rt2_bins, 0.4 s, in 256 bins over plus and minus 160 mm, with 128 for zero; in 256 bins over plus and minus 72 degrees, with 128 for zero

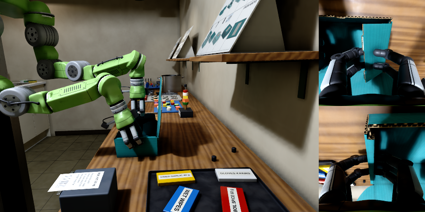R 566 -155 47, 38 1 -92, -1 100 0, 4, tips 18 -11 129, 18 10 130, -18 9 130, -18 -11 130. L 557 29 108, 0 4 -100, -1 100 4, 5, tips 18 10 128, 18 -11 134, -18 -12 134, -18 10 128. Base. Camera 650 -911 361, 0 98 -21, 100 -1 -3

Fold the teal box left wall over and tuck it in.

0 128 128 128 128 128 128 255 128 128 128 128 128 128 128 128 128 128 128 128 128 106 114 109 128 128 236 128 131 128 128 126 128 128 126 128 128 131 127 128 128 128
